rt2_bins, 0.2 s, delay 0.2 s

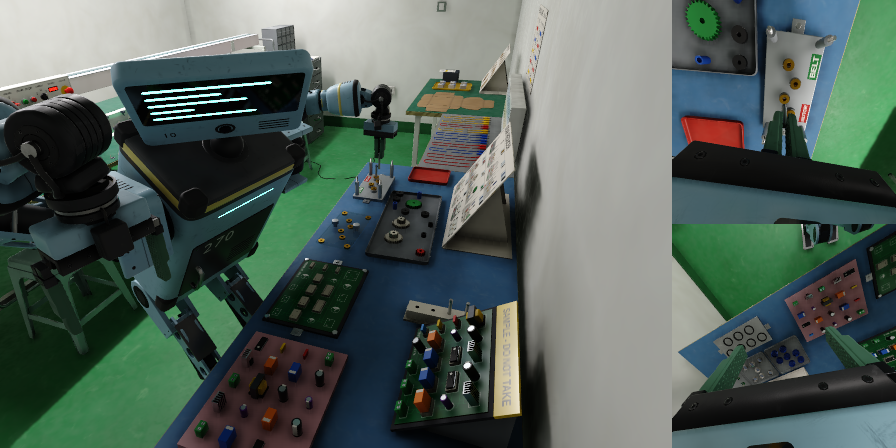R 378 -395 345, 0 0 -100, 0 100 0, 110. L 131 681 132, 0 -1 -100, -99 -17 0, 6. Base. Camera 843 -562 682, -51 69 -51, 81 58 -2

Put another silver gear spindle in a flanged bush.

0 128 128 128 128 128 128 0 128 128 120 128 128 128 255 128 128 128
